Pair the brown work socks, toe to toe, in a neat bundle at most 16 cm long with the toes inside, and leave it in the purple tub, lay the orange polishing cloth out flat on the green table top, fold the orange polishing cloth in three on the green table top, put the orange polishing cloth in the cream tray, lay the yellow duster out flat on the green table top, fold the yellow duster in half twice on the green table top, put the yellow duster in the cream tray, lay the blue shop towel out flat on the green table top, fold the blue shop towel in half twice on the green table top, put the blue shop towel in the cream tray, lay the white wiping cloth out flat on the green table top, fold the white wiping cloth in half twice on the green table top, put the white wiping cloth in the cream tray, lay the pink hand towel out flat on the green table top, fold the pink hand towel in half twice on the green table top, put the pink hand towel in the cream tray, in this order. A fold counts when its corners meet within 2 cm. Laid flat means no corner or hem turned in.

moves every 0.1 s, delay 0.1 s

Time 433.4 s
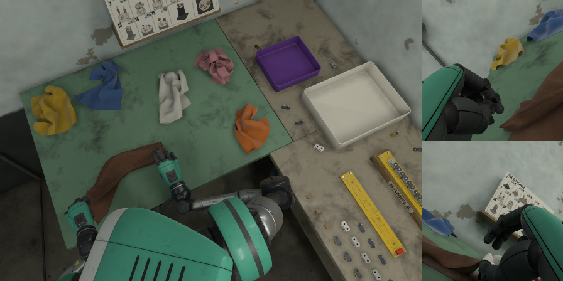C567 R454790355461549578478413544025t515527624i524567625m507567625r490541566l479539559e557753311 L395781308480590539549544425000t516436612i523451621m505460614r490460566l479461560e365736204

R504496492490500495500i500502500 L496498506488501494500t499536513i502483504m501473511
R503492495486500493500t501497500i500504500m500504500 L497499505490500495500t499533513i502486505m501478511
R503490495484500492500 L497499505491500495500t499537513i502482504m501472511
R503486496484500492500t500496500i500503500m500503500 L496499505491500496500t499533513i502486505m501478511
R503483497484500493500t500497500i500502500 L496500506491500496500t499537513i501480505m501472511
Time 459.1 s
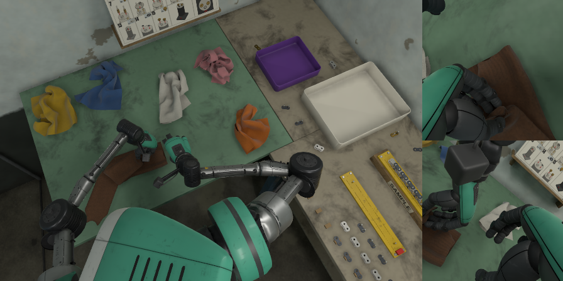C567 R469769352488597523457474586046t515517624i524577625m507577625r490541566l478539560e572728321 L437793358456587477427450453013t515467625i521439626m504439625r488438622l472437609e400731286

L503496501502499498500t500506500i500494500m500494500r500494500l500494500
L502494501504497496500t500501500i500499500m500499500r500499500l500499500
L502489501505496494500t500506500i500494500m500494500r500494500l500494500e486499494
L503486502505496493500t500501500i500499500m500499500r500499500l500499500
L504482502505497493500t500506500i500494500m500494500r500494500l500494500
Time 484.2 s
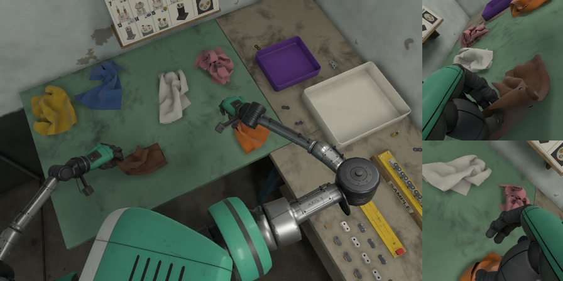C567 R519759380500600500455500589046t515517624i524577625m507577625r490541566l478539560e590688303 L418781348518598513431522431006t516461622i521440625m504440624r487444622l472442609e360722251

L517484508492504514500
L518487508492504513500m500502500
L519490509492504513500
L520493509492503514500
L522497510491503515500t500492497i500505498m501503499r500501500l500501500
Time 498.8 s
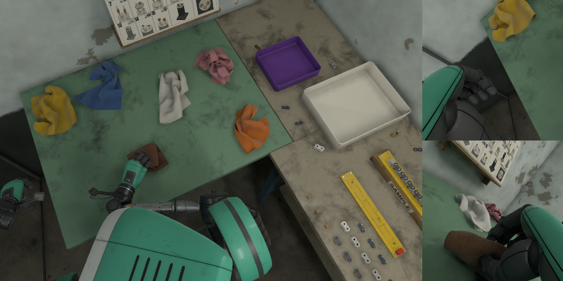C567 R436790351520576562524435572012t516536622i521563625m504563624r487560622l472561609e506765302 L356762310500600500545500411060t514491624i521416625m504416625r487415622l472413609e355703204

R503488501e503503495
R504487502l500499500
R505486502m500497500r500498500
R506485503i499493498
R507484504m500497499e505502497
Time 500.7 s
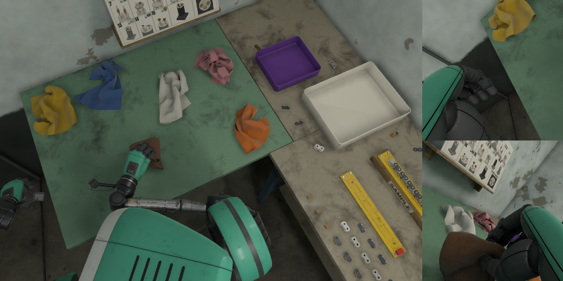C567 R442775354520576562524435572010t516536623i521561626m504560625r487557622l473557609e511766301 L356762310500600500545500411060t514491624i521416625m504416625r487415622l472413609e355703204

R508479506
R511474508
R512476508e505500503
R513477509e505503498
R514480510
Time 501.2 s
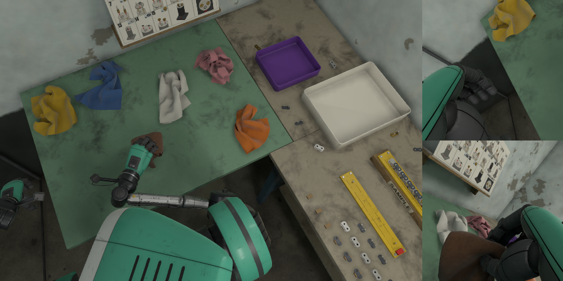C567 R446765357520576562524435572010t516536623i521561626m504560625r487557622l473557609e513766303 L356762310500600500545500411060t514491624i521416625m504416625r487415622l472413609e355703204

R516483511
R517485511
R519488511
R520490512
R522491513e516501498
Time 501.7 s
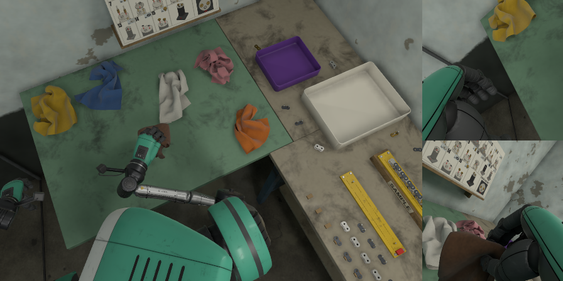C567 R455757363520576562524435572010t516536623i521561626m504560625r487557622l473557609e520766305 L356762310500600500545500411060t514491624i521416625m504416625r487415622l472413609e355703204

R524491515e515504491
R526491515e513507485
R528493515
R530494516
R531494518
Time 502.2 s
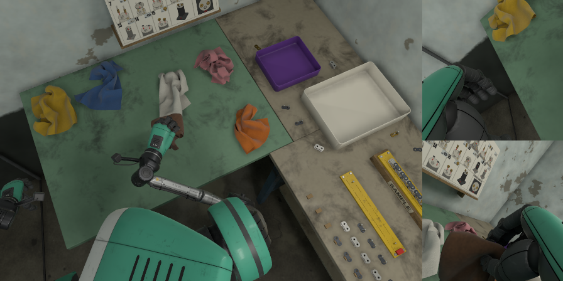C567 R467753371520576562524435572010t516536623i521561626m504560625r487557622l473557609e528767301 L356762310500600500545500411060t514491624i521416625m504416625r487415622l472413609e355703204

R533496519
R532497519
R521499512
R508499505
hold
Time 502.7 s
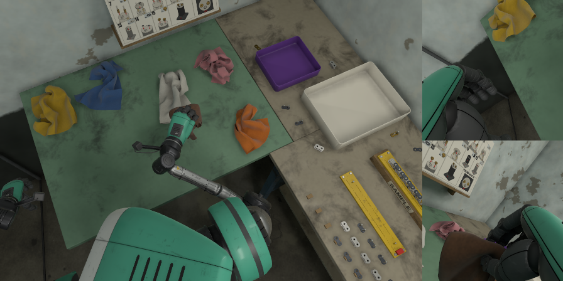C567 R481752379520576562524435572010t516536623i521561626m504560625r487557622l473557609e538766302 L356762310499600500545500411060t514491624i521416625m504416625r487415622l472413609e355703204

hold
hold
hold
B500499500
B502491501
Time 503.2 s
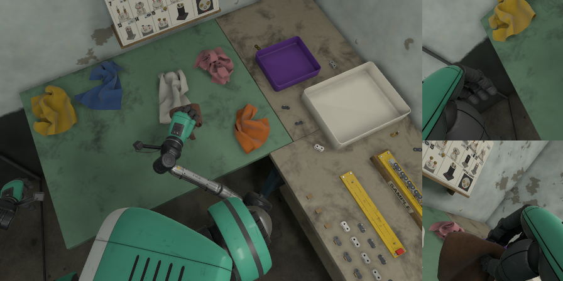C567 R481752379520576562524435572010t516536623i521561626m504560625r487557622l473557609e538766302 L356762310499600500545500411060t514491624i521416625m504416625r487415622l472413609e355703204

B505477502
B509462503
B512451503
R506502504 B513444503
B512445504
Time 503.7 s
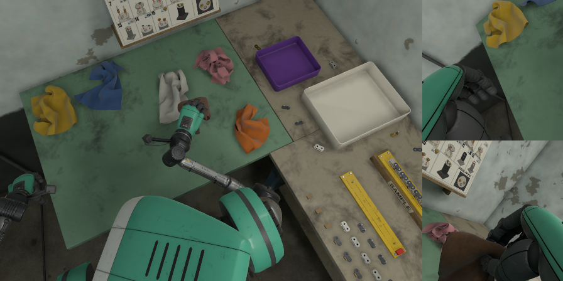C567 R492752389520576562523435572010t516536623i521561626m504560625r487557622l473557609e552766315 L368762319500600500546500411060t514491624i521416625m504416625r487415622l472413609e370703215

B511452503
B508465503
B505481501
hold
hold
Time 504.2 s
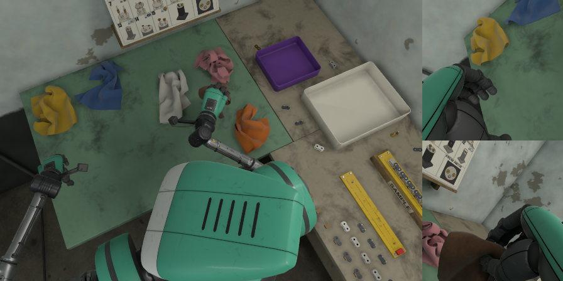C567 R506752402519576562523435573010t516536623i521561626m504560625r487557622l473557609e564766325 L383761331499600500547500411060t514491624i521416625m504416625r487415622l472413609e382703224

hold
hold
hold
hold
hold
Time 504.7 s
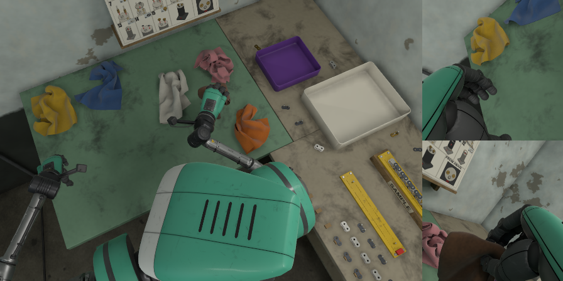C567 R506752401519576562523435572010t516536623i521561626m504560625r487557622l473557609e564766325 L382762330499600500546500411060t514491624i521416625m504416625r487415622l472413609e382703224

hold
hold
hold
hold
hold
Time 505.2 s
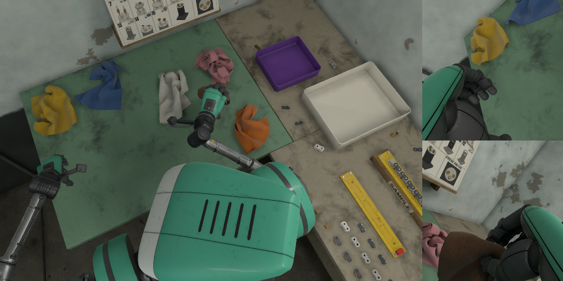C567 R505752401519576562522435572010t516536623i521561626m504560625r487557622l473557609e564766325 L382762330500600500546500411060t514491624i521416625m504416625r487415622l472413609e382703224

hold
hold
hold
hold
hold
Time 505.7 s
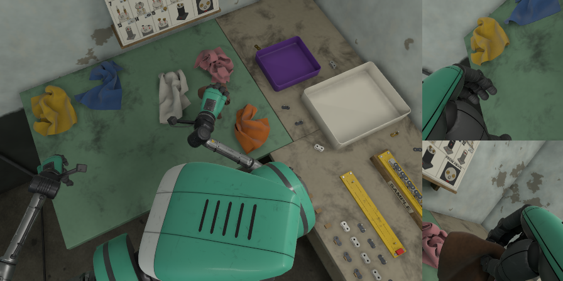C567 R505752401519576562522435572010t516536623i521561626m504560625r487557622l473557609e564766325 L382762330500600500546500411060t514491624i521416625m504416625r487415622l472413609e382703224

R516499512500501500500
R532499525499503500500
R542499532499504501500
R542500532499504501500e523491504
R540499531499503501500
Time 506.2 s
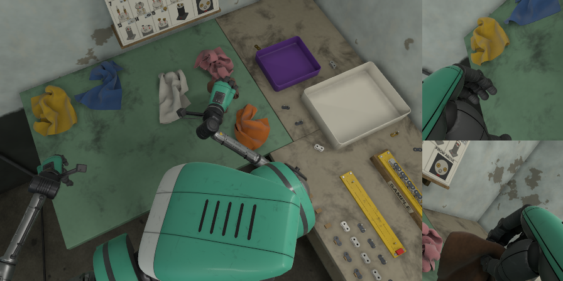C567 R517752410521577561526436572010t516536623i521561626m504560625r487557622l473557609e572764326 L382762330500600500546500411060t514491624i521416625m504416625r487415622l472413609e382703224

R539499530499503500500
R537499529499504500500
R537499528499504500500e514491505
R536498528499504501500
R536498528500503501500
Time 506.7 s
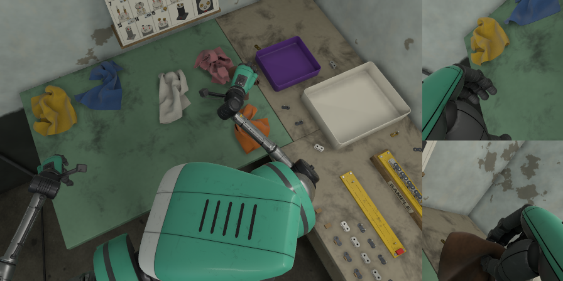C567 R537752426524578557530438572010t516536623i521561626m504560625r487557622l473557609e579759328 L382762330500600500547500411060t514491624i521416625m504416625r487415622l472413609e382703224

R535499528500504501500
R534499528499504500500e509491509
R532498527499504500500
R532498527499503500500
R531499526499503501500
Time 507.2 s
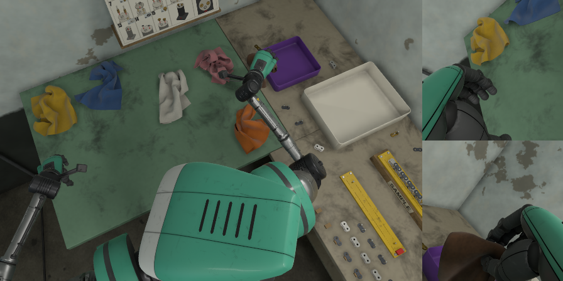C567 R554752440527580554536440571010t515536623i521561626m504560625r487557622l473557609e583755333 L382762330500600500546500411060t514491624i521416625m504416625r487415622l472413609e382703224

R531499525500504500500
R530500524500504500500
R528500524499503500500e502490512
R528501525500502500500
R529501526501502500500
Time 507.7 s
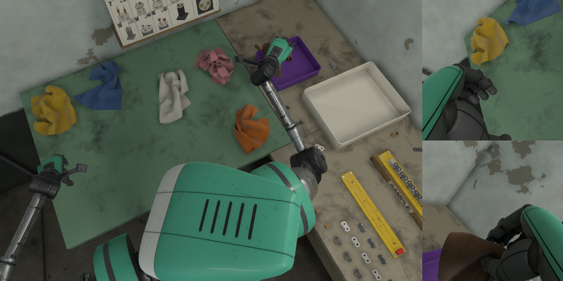C567 R569752453529581551540441570010t515536623i521561626m504560625r487557622l473557609e583750338 L382762330499600500547500411060t514491624i521416625m504416625r487415622l472413609e382703224

R530504527501502500500
R530504528501502499500
R530506528
R528507527501501499500
R525509524502502499500
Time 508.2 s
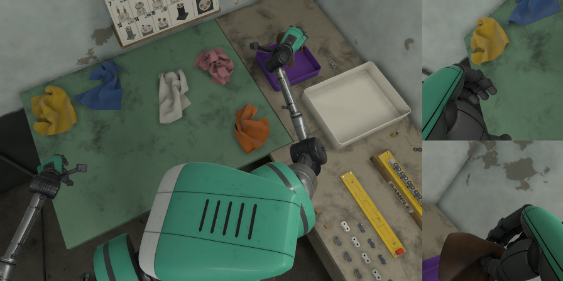C567 R584754467531580551542440569010t515536623i521561626m504560625r487557622l473557609e581745345 L382762330499600500547500411060t514491624i521416625m504416625r487415622l472413609e382703224

R521510520
R515511515501501499500
R510510510501501499500
R504512505
R501513501500501500500
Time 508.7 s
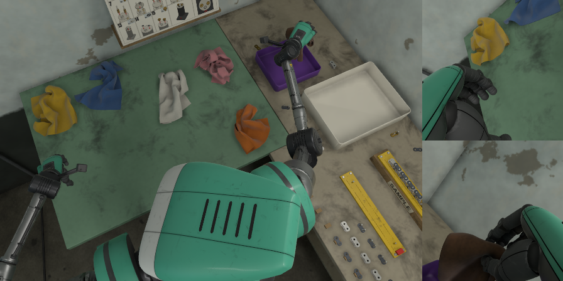C567 R593759475533579551543439566010t515536623i521561626m504560625r487557622l473557609e578743349 L382762330499600500547500411060t514491624i521416625m504416625r487415622l472413609e382703224

R499515500499500501500
R500516500498500501500
R500517500
R499517499499500501500e499499500
R498516498498500502500
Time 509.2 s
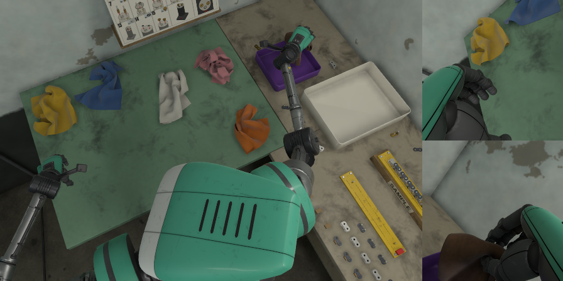C567 R593767475533580550543440568010t515536623i521561626m504560625r487557622l473557609e576743350 L382762330499600500546500411060t514491624i521416625m504416625r487415622l472413609e382703224

R498514497
R496513496498500502500
R494513495497500502500
R492513495497500502500
R491513494497500501500
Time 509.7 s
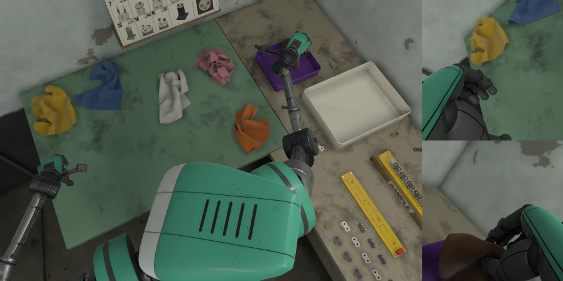C567 R590775473530583546545445570010t515536623i521561626m504560625r487557622l473557609e575744349 L382762330500600500546500411060t514491624i521416625m504416625r487415622l472413609e382703224

R491513493498500501500
R491512493498500501500
R492512493497500502500
R492511494497500502500
R493512495497500502500
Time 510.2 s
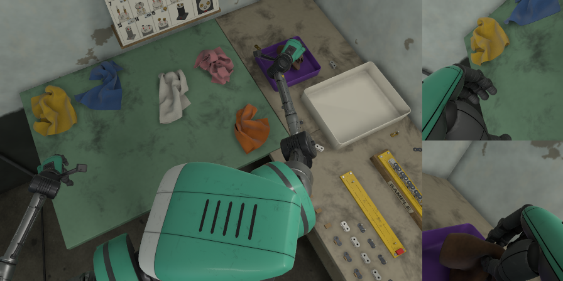C567 R586781470528586543547449572010t515536623i521561626m504560625r487557622l473557609e574747347 L382762330499600500546500411060t514491624i521416625m504416625r487415622l472413609e382703224

R493512495497500502500
R493512495497500502500
R493512495497500502500
R493511495496500502500
R493511495496500503500
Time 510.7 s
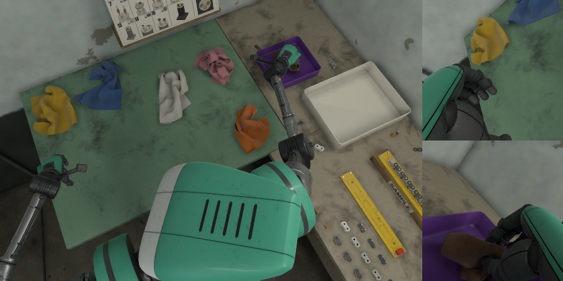C567 R582788467525589538548454575010t515536623i521561626m504560625r487557622l473557609e572748346 L382762330499600500547500411060t514491624i521416625m504416625r487415622l472413609e382703224

R494510495497500503500
R494510495497500502500
R494510496496500502500
R494509496496500502500
R496506497
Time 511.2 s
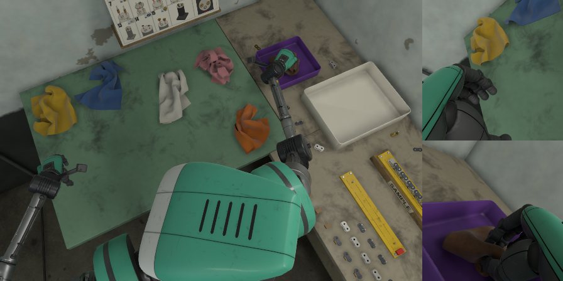C567 R579793465521592532550461578010t515535624i521560625m504560625r487557622l473557609e571749346 L382762330499600500547500411060t514491624i521416625m504416625r487415622l472413609e382703224

R498503499
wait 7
Rt501511497i500493498
Rt501510497i500494498m500498499
R500501499t501509497i500495498l500501500
R499500499t500503499i500499499m500501500r500503500l500504500
Rt500497500i500503500m500504501r500507499l500508500
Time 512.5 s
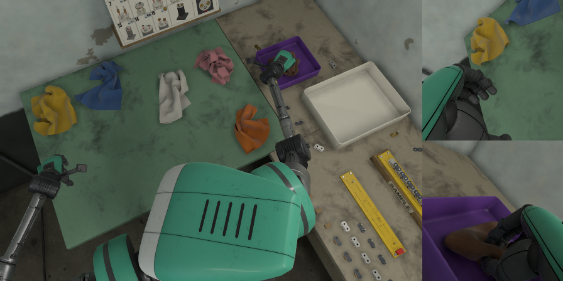C567 R578794464521593532550462578011t515534624i521560625m504560624r487557622l473558609e571750346 L382762330500600500546500411060t514491624i521416625m504416625r487415622l472413609e382703224

Rt500495500i500504500m500504501r500508499l500508500
Rt500495500i500503500m500503500l500506500
Ri500502500m500502500
Rt500495500i499506500m500506500r500505500l500505500
R500499500t500493500i499507500m500507500r500505500l500506500
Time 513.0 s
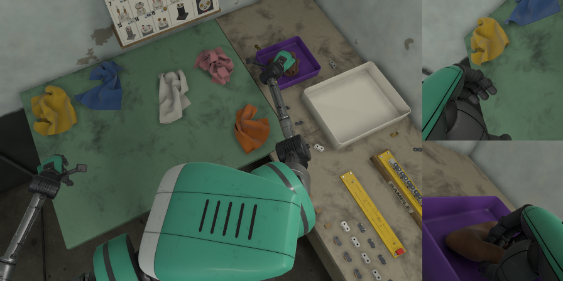C567 R578794464521593531550462578023t515527624i521566625m504566625r487566621l472567609e571750346 L382762330499600500547500411060t514491624i521416625m504416625r487415622l472413609e382703224

Rt500495500i499507500m500507500r500505500l500505500
R500498499t500494500i500507500m500508500r500507500l500507500
R501497499i501504500m500504500
R501495499m500502500r501504500l500504500
R501491500t500498500i500501500m500501500r501503500l500503500
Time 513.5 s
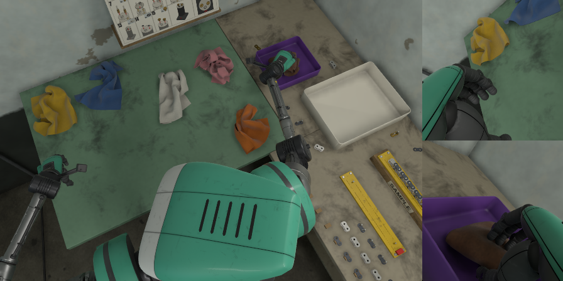C567 R578793464521593531550462578042t515519624i521576625m504576625r487575621l472577609e571750345 L382762330499600500546500411060t514491624i521416625m504416625r487415622l472413609e382703224

R500487499i500501500r500502500l500502500
R500484499t500498500i500502500m500501500r500502500l500502500
R500482499
R501480499t500498500i500502500m500501500r500501500l500501500
R502480498
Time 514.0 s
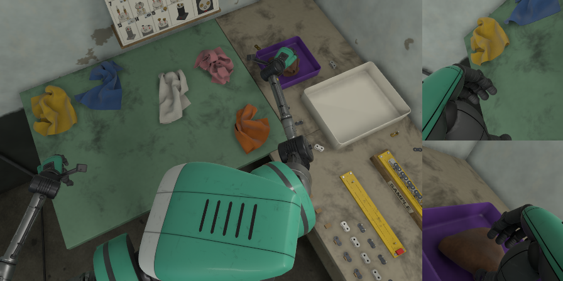C567 R578786463521593531550462578046t515516624i521577625m504577625r488578621l472580609e573749345 L382762330499600500547500411060t514491624i521416625m504416625r487415622l472413609e382703224

R503481497499497500500t500498500i500502500m500502500r500502500l500502500
R504481496497490500500t500498500m500502500
R507481495495484500500t500497500i500503500m500503500r500503500l500503500e528492493
R510481493494481500500i500502500
R514480491494481500500t500497500i500503500m500503500r500503500l500503500
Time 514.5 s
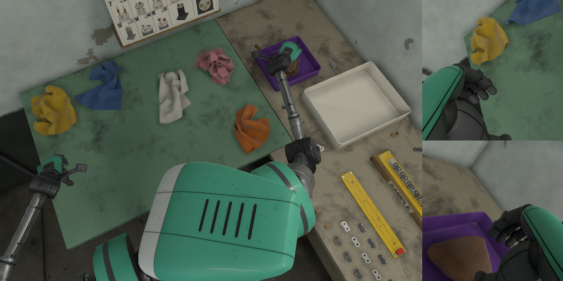C567 R580776461517594530538466586052t515513624i521581625m504580625r488581621l472583609e583747342 L382762330500600500546500411060t514491624i521416625m504416625r487415622l472413609e382703224

R516478489494482500500
R517478488494482500500t500497500i500503500m500503500r500503500l500502500
R518477487494481500500
R515482490496485500500
R508489494498492500500
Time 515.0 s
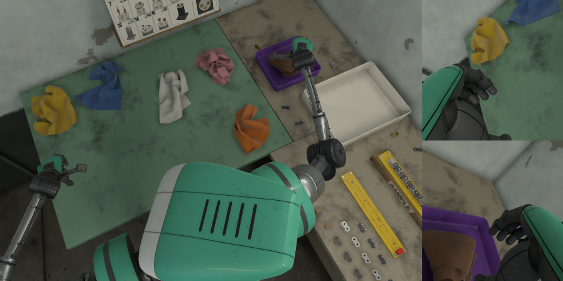C567 R588766456509597524508475597059t515510624i521584625m504584625r488585621l472586609e598738338 L382762330500600500546500411060t514491624i521416625m504416625r487415622l472413609e382703224

R502498498
hold
hold
hold
R501500500
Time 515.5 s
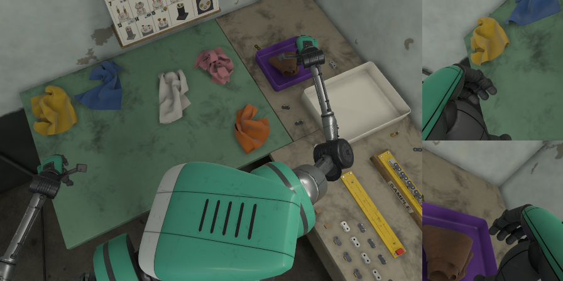C567 R589765455508597524504476597060t515509624i521584625m504584625r488585621l472586609e598737338 L382762330500600500547500411060t514491624i521416625m504416625r487415622l472413609e382703224

hold
R501499500
hold
hold
hold
R494500484498497500500t500501500i500499500m500499500r500499500
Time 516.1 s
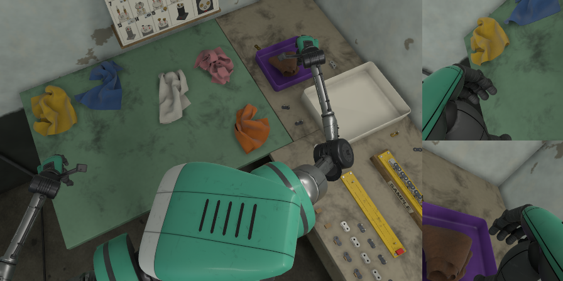C567 R589765455508597524504476597060t515509624i521584625m504584625r488585621l472586609e598737338 L382762330499600500546500411060t514491624i521416625m504416625r487415622l472413609e382703224

R489500467497494500500m501500500l501499500
R485501458496492500500t501506500i500497500m500499500
R485500458496491501500t500502500i500498500m500498500r500498500l500498500
R484501458495491501500t500504500i500497500
R485501458495492501500t500499500i500499500m500498500r500498500l500499500
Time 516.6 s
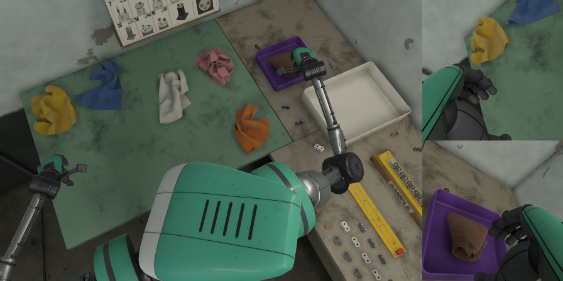C567 R583765436505598519492481598054t515513624i521581625m504582625r488583621l472584609e605740324 L382762330500600500546500411060t514491624i521416625m504416625r487415622l472413609e382703224

R485501459495492500500l500499500
R484501458495491500500t500499500i500499500m500498500r500499500l500499500
R484501458495491500500l500499500
R484500458495492501500t500502500m500498500r500498500l500499500
R484500458495492501500t500505500i500498500m500499500l500499500
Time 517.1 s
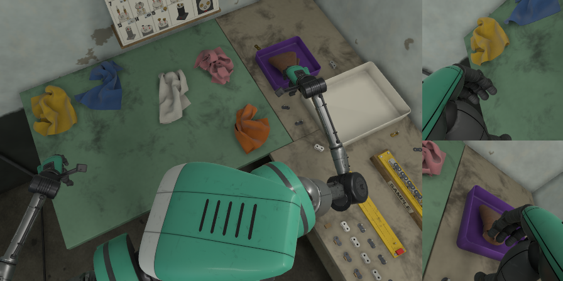C567 R575765415502599513478488597052t515513624i521580625m504580625r488581621l472583609e607744310 L382762330500600500547500411060t514491624i521416625m504416625r487415622l472413609e382703224

R484500458495491500500t500502500m500499500r500498500l500498500
R484501459495491500500t500503500i500498500m500499500
R484501459495491501500t500499500i500500501m499500500r500499500
R484501458495492501500t500504500i500498500m500499500r500499500l500499500
R484500458495492500500t500501500m500498500r500498500l500498500e500499473
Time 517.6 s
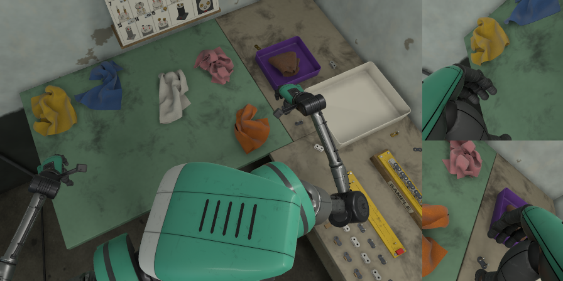C567 R567766394500600506464495593047t515517624i521578626m504579625r488579621l472581609e607747296 L382762330500600500546500411060t514491624i521416625m504416625r487415622l472413609e382703224

R484500459495491500500t500504500i500497500
R485500462496492501500t500499500i500499500
R490501475497495501500i500501500
Ri500501500
R500500499499499500500
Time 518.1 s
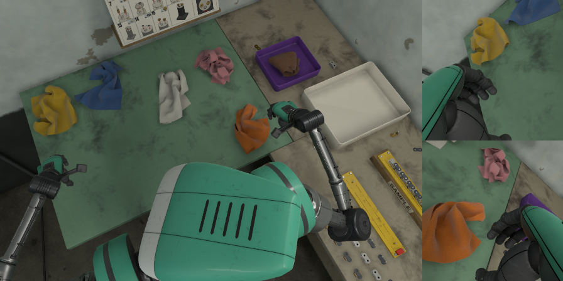C567 R562766379500600501455499589045t515517624i521577625m504577625r488577621l472579609e606747287 L382762330500600500547500411060t514491624i521416625m504416625r487415622l472413609e382703224

hold
hold
R500500500t500499500i500502500m500499500
Rt500493501i499509501m500491497r500494498l500499500
Rt500483501i497519501m501475480r500478488l503484497
Rt500480500i495520499m502469460r501467468l506465482
